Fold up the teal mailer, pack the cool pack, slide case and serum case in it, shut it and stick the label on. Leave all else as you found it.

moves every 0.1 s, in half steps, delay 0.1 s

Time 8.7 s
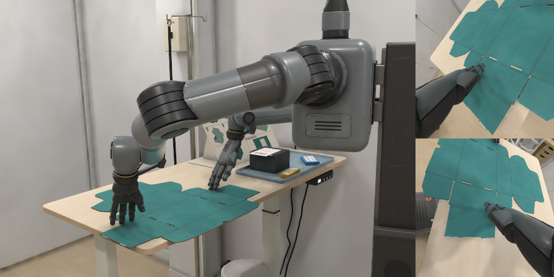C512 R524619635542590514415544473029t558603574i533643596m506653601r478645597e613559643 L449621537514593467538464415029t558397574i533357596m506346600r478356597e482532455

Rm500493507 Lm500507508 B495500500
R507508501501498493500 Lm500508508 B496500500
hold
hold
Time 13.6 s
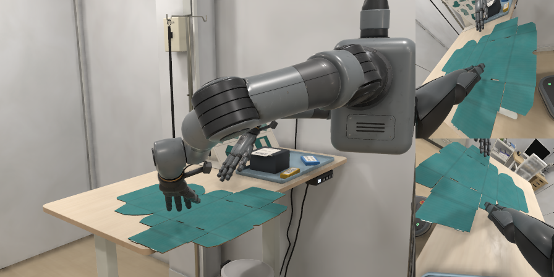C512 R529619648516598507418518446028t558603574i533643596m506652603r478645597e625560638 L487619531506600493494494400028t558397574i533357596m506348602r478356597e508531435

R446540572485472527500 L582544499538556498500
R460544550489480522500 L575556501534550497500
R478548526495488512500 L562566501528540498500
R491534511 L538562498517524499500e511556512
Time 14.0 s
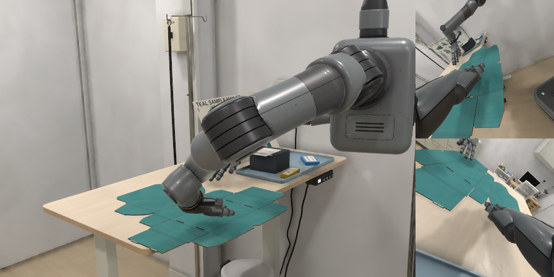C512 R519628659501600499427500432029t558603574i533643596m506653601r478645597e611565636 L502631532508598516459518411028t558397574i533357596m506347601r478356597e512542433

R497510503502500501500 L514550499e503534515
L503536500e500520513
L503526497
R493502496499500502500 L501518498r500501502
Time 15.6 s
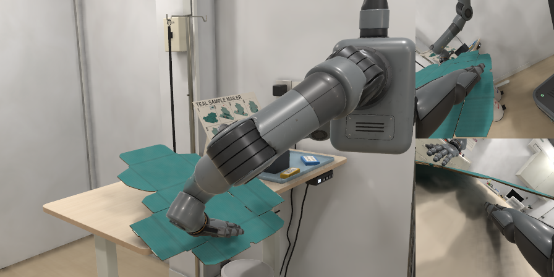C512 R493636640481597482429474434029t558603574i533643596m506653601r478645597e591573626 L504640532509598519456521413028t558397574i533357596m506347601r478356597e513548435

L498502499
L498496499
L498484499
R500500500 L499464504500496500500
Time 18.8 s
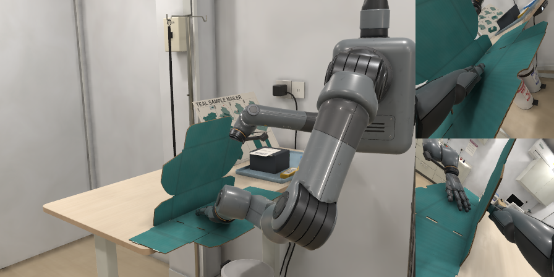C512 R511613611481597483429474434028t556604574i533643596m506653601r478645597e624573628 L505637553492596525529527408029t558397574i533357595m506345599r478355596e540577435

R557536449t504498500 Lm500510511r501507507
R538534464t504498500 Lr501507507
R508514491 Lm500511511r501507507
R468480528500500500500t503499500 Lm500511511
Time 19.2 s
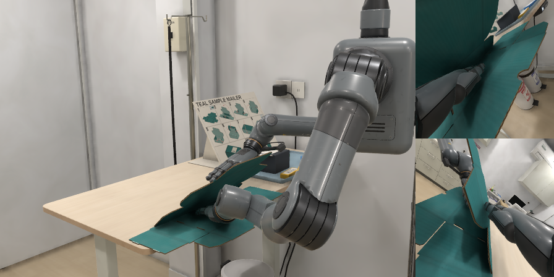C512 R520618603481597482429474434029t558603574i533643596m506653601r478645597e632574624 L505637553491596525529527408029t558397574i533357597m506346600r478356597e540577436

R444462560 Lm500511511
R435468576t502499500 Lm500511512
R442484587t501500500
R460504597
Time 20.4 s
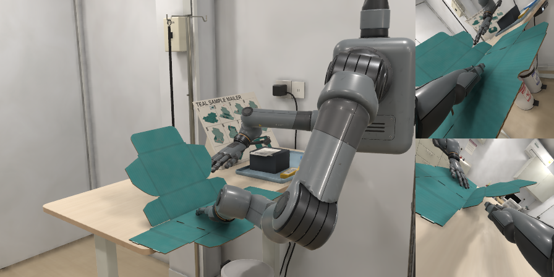C512 R514623650481596482429474434029t558603574i533643596m506653601r478645597e612570633 L505637554491596526529527408028t558397574i533358597m506346601r478356598e540577435

hold
Lm500513512
Lr501505505
R497502500 Lr501504505
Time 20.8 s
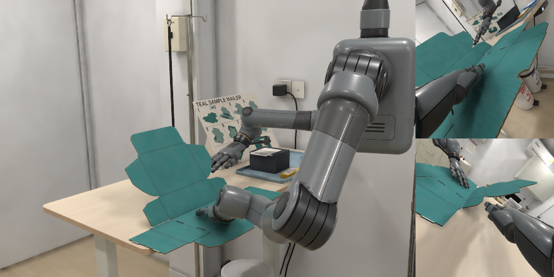C512 R514623650481597482429474434029t558603574i533643596m506653601r478645597e612570633 L505637554491596526529527408028t558397574i533358597m506347601r478356598e540577436

Lm500513513
Lr501504504
R497500500 Lr501508508
Lr501504504
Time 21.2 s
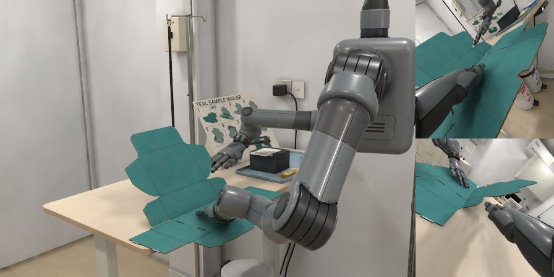C512 R513623650481597482429474434029t558603574i533643596m506653601r478645597e612570633 L505637554491596526529527408028t558397574i533358597m506347601r478357599e540577436

R499502502503500497500
R503504503517506480500 Lr500503502
R507506504534510460500 Lr500503501
R506508484535510459500
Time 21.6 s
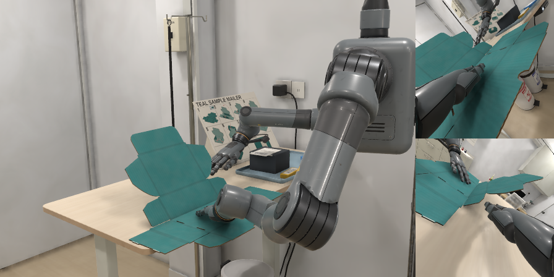C512 R515624651496600496424494435029t558603574i533643596m506653601r478645597e613567635 L505637554491596526529527408027t558397574i533359597m506347601r478357599e540577435

R502508460526508470500 Li500503503
R516498453514506483500
R535484459505506494500
R545476462501506498500 Lm500514513
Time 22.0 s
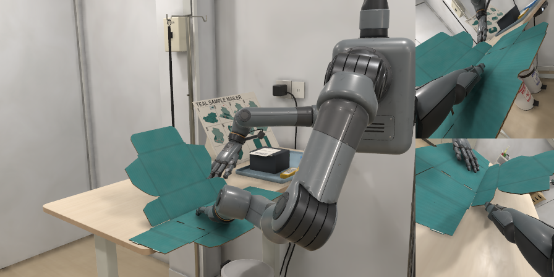C512 R521622642511599509421514441029t558603574i533643596m506653601r478645597e618564636 L505637554491596526529527408028t558397574i533358597m506346601r478357597e540577435

R545474462500506500500
R539476457498506499500
R530480452498506499500 Li499503504
R518482447498508499500 Lr501504504
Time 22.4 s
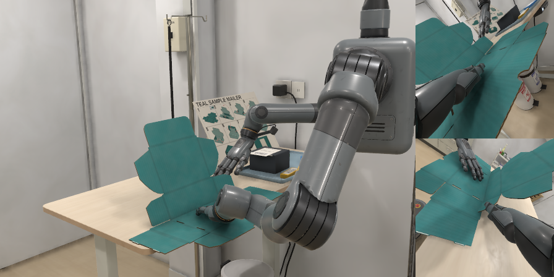C512 R529617632512599508417514445028t558603574i533642597m506653601r478645597e629562635 L505637554491596526529527408028t558397574i533358597m506347600r478357597e540577435

R508486441498512499500 Lm500514514
R505486439500512500500 Lr501503505
R506486437500508500500 Li499503503m500515514
R500488442500508500500
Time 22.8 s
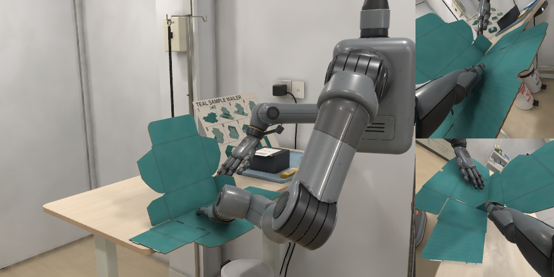C512 R531614620512599507413514452028t558603574i533642598m506653602r478645597e634563633 L505637553491596526529527408028t558397574i533358597m506346601r478356597e540577435

R492494448498508499500m500501499 Lr500503504
R478502458498508499500m500501498
R471506473500506500500m500501498 Li500502503m500515514r500502502
R496502507500498500500m500502498 Lr501504504
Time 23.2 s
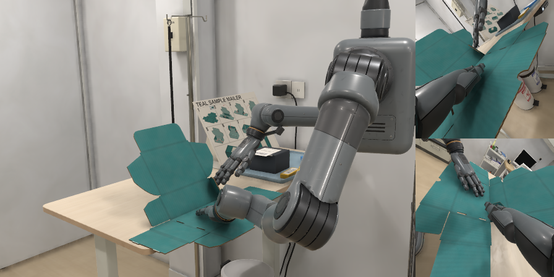C512 R527614611513599506410514458028t558603574i533643596m506651603r478645597e630567631 L505637553491596526529527408028t558397574i533358597m506347601r478356598e540577435

R531496544500488500500m500502497
R530496570499488502500m500502498 Li499503504r500503503
R510500577500492500500 Li499504504m500516515
R499502554m500500501 Li499505505
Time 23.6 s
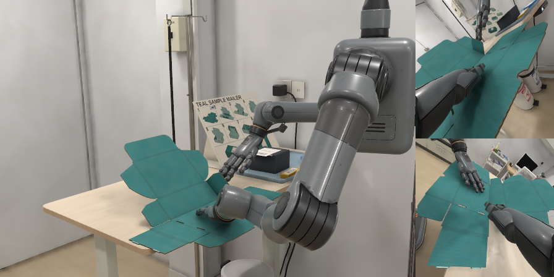C512 R532613624512599507414514451029t558603574i533643596m506654600r478645597e635561634 L505637553491596525529527408028t558397574i533358597m506347601r478356598e540577435

R496502520498498499500 Li500502502
Rm500499501 Lr500502502
Li500501500
Li500501500
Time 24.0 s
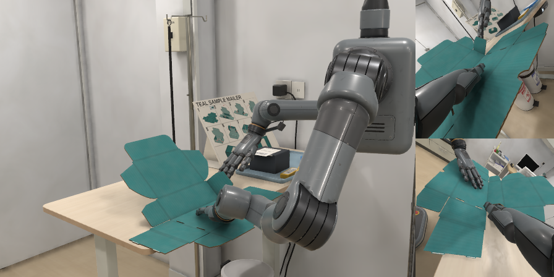C512 R532613626512599506414513451029t558603574i533643596m506653602r478645597e635560634 L505637554491596526529527408027t558397574i533358598m506347601r478357598e540577435

R497500500 Li500501499r500501501
Rt509494504i499496505m500498502 Li500501499
Rt522470519i498487513m500491509r500496504 Li500501499
Rt516441537i497473522m500477518r502485513 Li500501498
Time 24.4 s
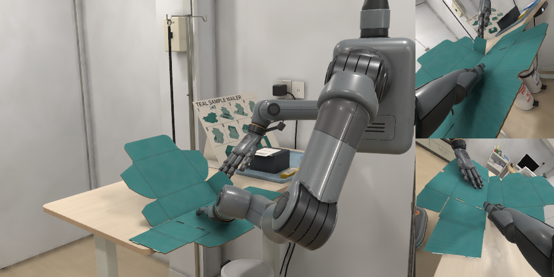C512 R532613626512599506414514451033t568595579i533638602m506650605r478644598e635560634 L505637554492596526529527408028t558397574i533358598m506347601r478356597e540577435

Rt484417544i497472520m500463519r502477517
Rt443416532m500465513r503471518 Li500501498
Rt448444514i499487506r502479511 Li500499497
Rt468467499m500491501r501486506 Li499500500
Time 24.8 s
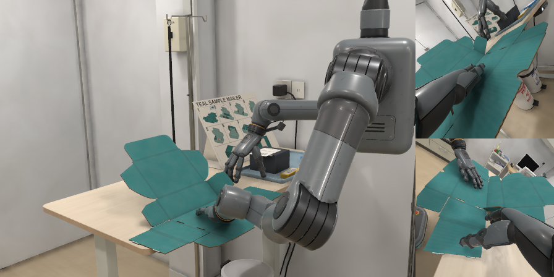C512 R532613626512599506414514451092t532502626i529610622m506610624r481613619e635560634 L505637553491596525529527408028t558397574i533358594m506346600r478356597e540577435

Rt487485496 Li500499500m500517516
Rt492495498i500497501r500497501 Li500498500
R497474500500498500500t494510501i499489502m500494501r501493500 L513506479487504494500i500499501
R497432500499494502500t497517501i498484501m500488500r501488500 L527476462484508494500i500501502m500518517
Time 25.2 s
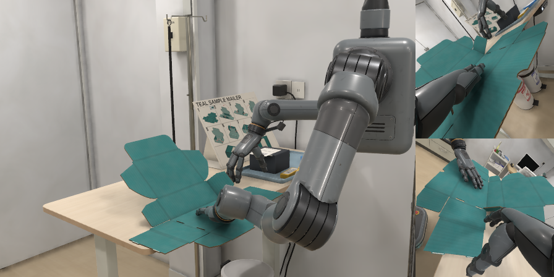C512 R532611626512599507414514450096t518491623i529602624m506606624r482605621e635560635 L506636552492597525529526408029t558397574i534356594m506347601r478356597e540576434

R489414485499490502500t499515501i499486500m500487500r501489500 L539466441483518496500
R477424459499488502500t500512500i499489500m500488500r501488500 L549478421483530496500m500514511r500499499
R462450439497488503500t500512500i499489500m500488500r501488500 L551490412483536496500
R450478426497490503500t500507500i499489500m500488500r501488500e441520505 L550494411484536497500m500505503
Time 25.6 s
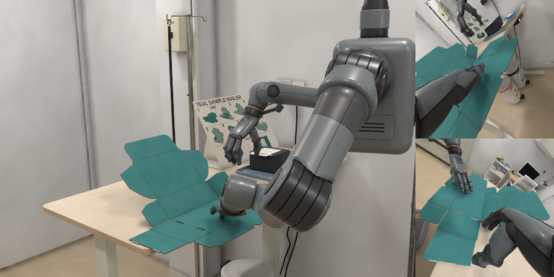C512 R527595618509599506419511443061t517510624i527584625m506589625r484589621e629557639 L516630537496599516510516402021t558397574i533357596m506361615r478357598e533559422

R444494418499490502500t500506500i500495500m500488500r501488500e430530499 L550494411484536497500m500502502r500499499
R446500415499490502500t500503500i500497500m500495500r500495500 L550494414484536497500m500498498
R446500415497490503500i500498500m500496500r500496500 L547510420486532498500m500496497
R446500415497490503500t500502500i500497500m500499500r500498500 L544534430488528498500m500494496
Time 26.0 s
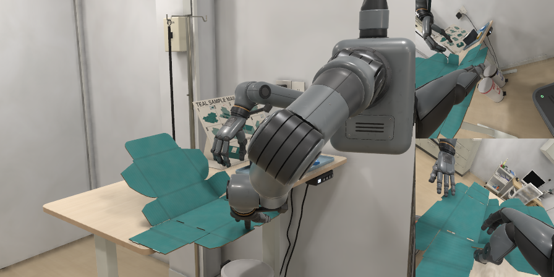C512 R515594600508599506423510437047t517515624i526578625m506579625r485579621e612563638 L527630519499600507484507402021t557397574i533357596m506361614r478356597e529538415

R450514420497490503500t500511498i499492499m500496499 L525558461493518496500m500493494
R454534427496490505500t500502500i500498500m500499500 L500578500494508498500m500492492
R466560447496490505500t500498500i500502500 L478580532m500493493
R484584476497490503500 L467564551m500493493
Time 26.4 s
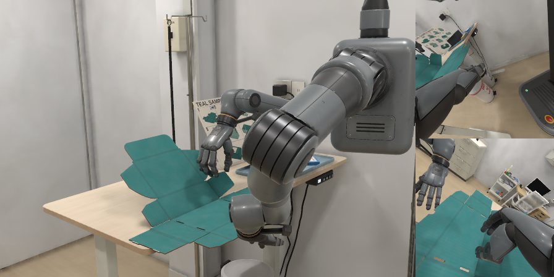C512 R505601584506600505428508431040t517519623i526574625m506577624r485578621e599569633 L528645517501600503476503403026t558397574i533357596m506351606r478356597e525545421

R496598492497490503500 L474540543500500500500
R503600500497490503500 L489516519
R504578501499494504500 L499502502
R504548498
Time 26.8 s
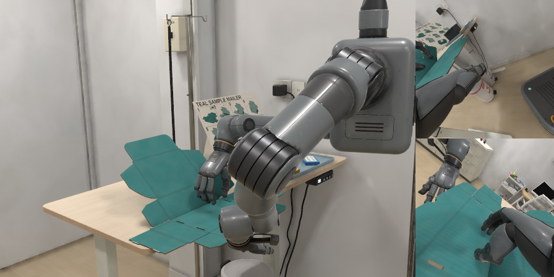C512 R504622584504600504433505426044t517517623i526577625m506577624r485578621e601573629 L525650523501600503475503403028t558397574i533357596m506347602r478356597e522551426

R501528498
R500526500
R502528504
Ri500504501
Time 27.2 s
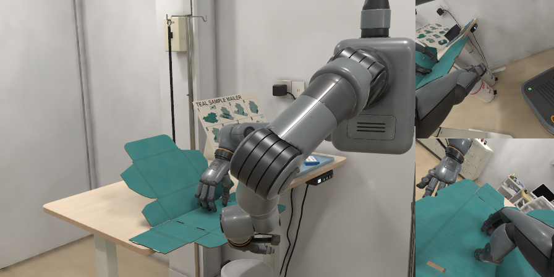C512 R504624583501600503433503426042t517517623i526574624m506575624r485578621e602574628 L525650522501600503475503403028t558397574i533357596m506347602r478356597e522551426

Rm500503501
R503526505i500505502m500504502
Ri500506502
Rm500505502
Ri501507502
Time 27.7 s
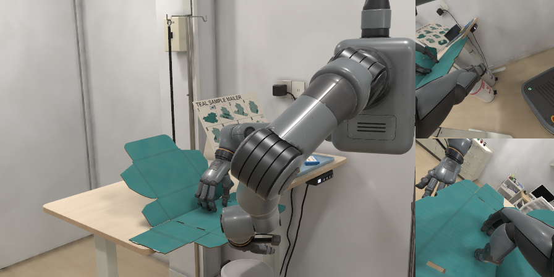C512 R504624583501600502433502426042t517516623i526574624m506575624r485578621e602574628 L525650522501600503475503403028t558397574i533357596m506347602r478356597e522551426

Ri501508502m500506502 L493502502
hold
Ri501509501m500506501
Rm500506501 L496502502
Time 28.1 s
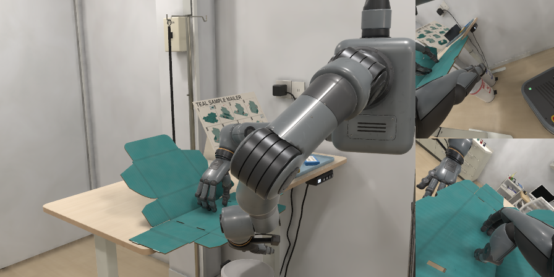C512 R504624583501600502433502426043t517516623i526575625m506577624r485578621e602574628 L525650523501600503475503403028t558397574i533357596m506347602r478356597e522551426

Ri501510501m500506501
L497496500
Ri501510501 L503476497
Ri501511501 L507456495497500500500
L507448495
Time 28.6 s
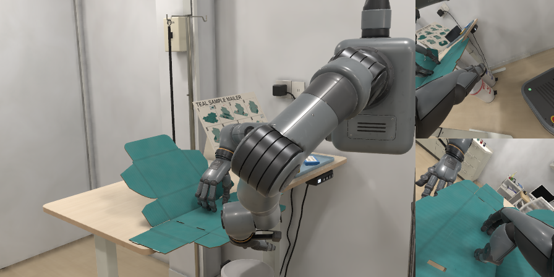C512 R504624583501600502433502426043t517516623i526575625m506577624r485578621e602574628 L526645522500600502475502403028t558397574i533357596m506347602r478356597e523548424

L504446498497500500500
Ri501512501m500505502 L499446502496500499500
L492444506496500499500
L484442513497500500500
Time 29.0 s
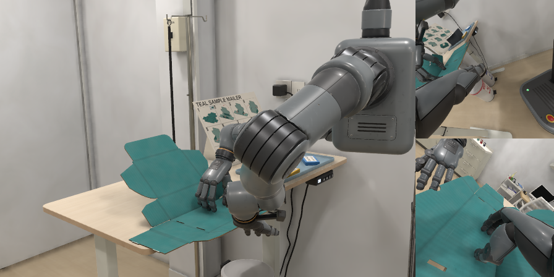C512 R504624583501600502433502426044t517516623i526575625m506577624r485578621e602574628 L527633521500600499475499403028t558397574i533357596m506347602r478357599e522541421

Ri501513501 L477444517497500500500r500498498
L471450522497498500500r500498497
L465454528494498500500
Ri501514500 L460458532492500501500r500497496
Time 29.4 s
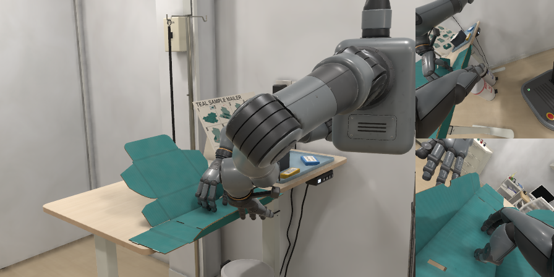C512 R504624583501600502433502426044t517516623i526575625m506578625r485578621e602574628 L523622524499600495476495403028t558397574i533357596m506347602r478358599e519536423

L459464533492500501500r500497497
L453472536490500502500r500496496e463490540
L451480539489498504500
L449490541489498504500r500495494
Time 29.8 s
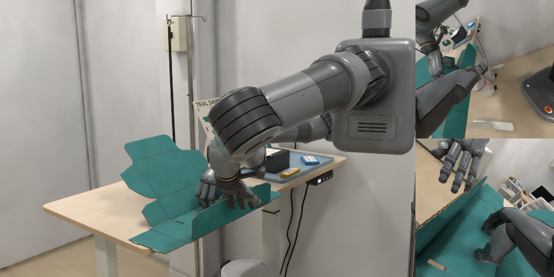C512 R504624583500600502433502426045t517516623i526578624m506578624r485578621e602574628 L515616531497599486475486404028t558397574i533357596m506347602r478358599e511534431

Ri501511501 L453498536490498502500r500496495
Rm500504502 Lr500496495
Ri501510501 L496502499503498500500r500497496
L522504477510498498500
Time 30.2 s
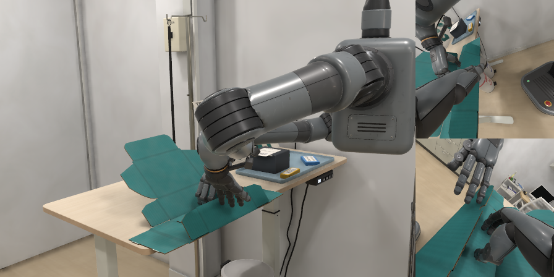C512 R504624583500600502433502426045t517516623i526578625m506578625r485578621e602574628 L512615534495599484475484405028t557397574i533357596m506347602r478354594e508535435

L535506465514498496500r500499498
Ri501509501 L530512468511498496500
L521518478507498495500
L516520485505500497500r500499499
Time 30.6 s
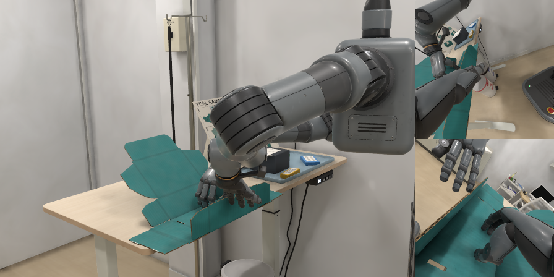C512 R504624583500600502433502426045t517516623i526578625m506577625r485578621e602574628 L519617528498600492476492403028t558397574i533357596m506347602r478353593e515534427

Ri501509501 L512518486504500498500r500499500
L504512493r500500501
L497506500501500498500r500503503
Lr500502502
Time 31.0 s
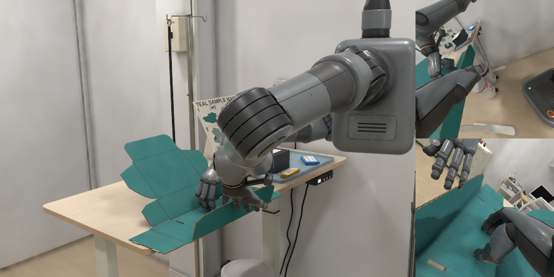C512 R504623583500600502433502426045t517516623i526578625m506577625r485578621e602574628 L521619526498600494475494403028t558397574i533357596m506347602r478354595e517534424

Ri501508500 Lr500501502
L494502500r500502502
hold
hold
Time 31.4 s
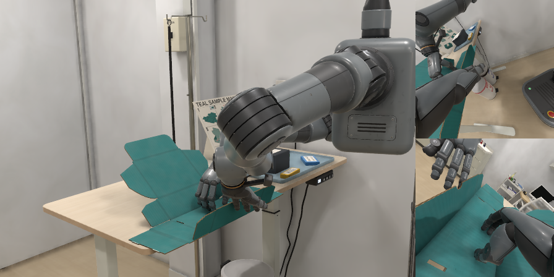C512 R504624583500600502433502426045t517516623i526578625m506577625r485578621e602574628 L521619526498600494475494403028t558397574i533357596m506347602r478357598e517534424

Ri501508501 L494502500r500500501
Lr500499500
Ri501507501
L493504502r500502502
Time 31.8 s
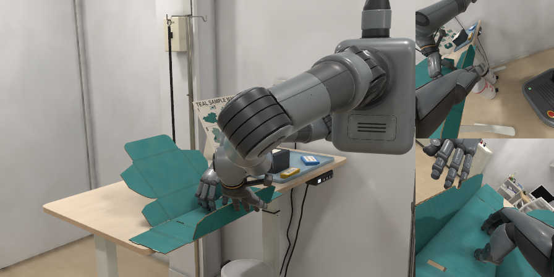C512 R504624583500600502433502426045t517516623i526578625m506577625r485578621e602574628 L521619526498600494475494403028t558397574i533357596m506347602r478356598e517534424

Lr500500499
L477504478500502500500
L450506444500506500500r500499498
L431508423498510499500r500498498
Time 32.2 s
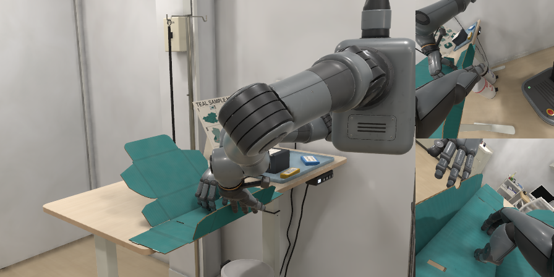C512 R504624583500600502433502426045t517516623i526578625m506577625r485578621e602574628 L516620520498600494473494404028t558397574i533357596m506347602r478357598e518529422

L428510418498510499500
Ri501506501 L428510418498510499500r500499499
L430510419498510499500
L438512431498512499500
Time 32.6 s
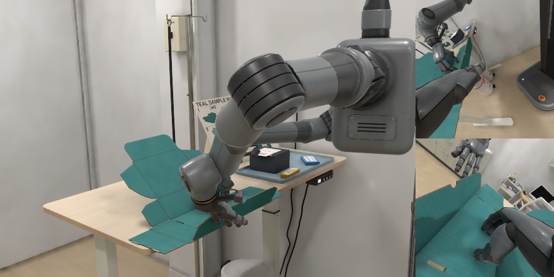C512 R504624583500600502433502426045t517516623i526578625m506577625r485578621e602574628 L501622502497600494465494406028t557397574i533357596m506347602r478355597e522520418

L452518451498514499500
L458516485497512500500
L458508522497508500500e470514527
Rm500506501 L454498542498508499500
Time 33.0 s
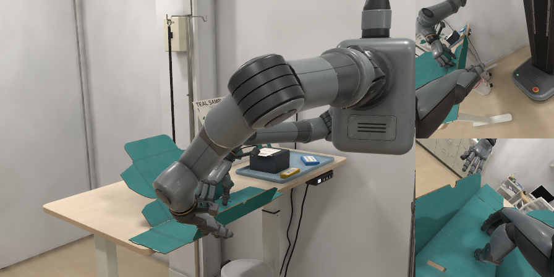C512 R504624583501600502433502426044t517516623i526577625m506577625r485578621e602574628 L492624498497600494457493410028t557397574i533357596m506347602r478355597e519522421

L447490544500510500500
L448486545500514500500
L453484549500516500500
L456486552498516499500
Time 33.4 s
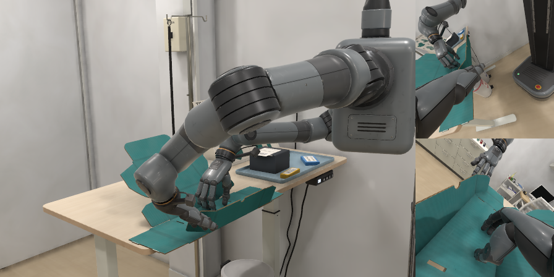C512 R504624583501600502433502426045t517516623i526577625m506578625r485578621e602574628 L483621508496600494448493415028t557397574i533357596m506347602r478356597e512526429

L457484553500514500500
L463484553500512500500
Ri501506500 L473486553500514500500
L486494556500514500500e474510549
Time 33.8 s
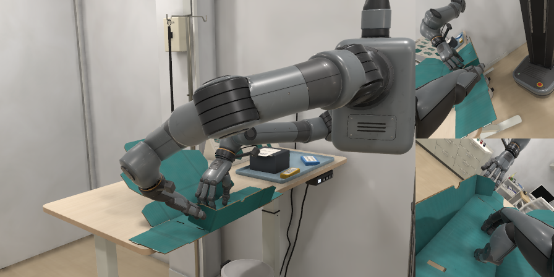C512 R504624583501600502433502426045t517516623i526577625m506578624r485578621e602574628 L476617519496600495438493422027t557397574i533357596m506348603r478356597e505530439

Ri500505501 L495500561500514500500m500499498e476508550
Rm500504502 L506508561500514500500m500498498
L517512557500514500500
L509506521500506500500m500498498
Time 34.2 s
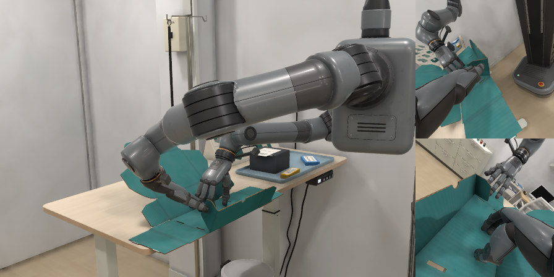C512 R504624583501600502433502426045t517516623i526577625m506578624r485578621e602574628 L478617532495600495430493429028t557397574i533358596m506346601r478356597e501533449

L491498464500492500500i500501501m500501500
L474492428500484500500
Rm500503502 L462490421501482498500i500500501
L467494443500486497500i500499499e516482466
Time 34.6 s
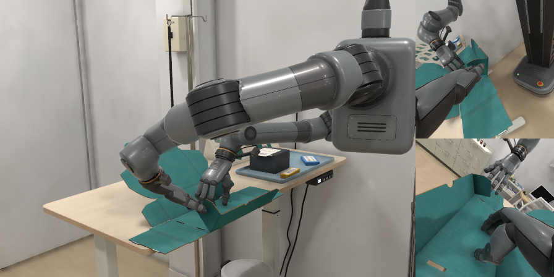C512 R504624583500600502433502426045t517516623i526577625m506577625r485578621e602574628 L474615520495600495437493423027t557397574i533358597m506347601r478356597e505530440

L481500479498494499500
hold
hold
L496502502
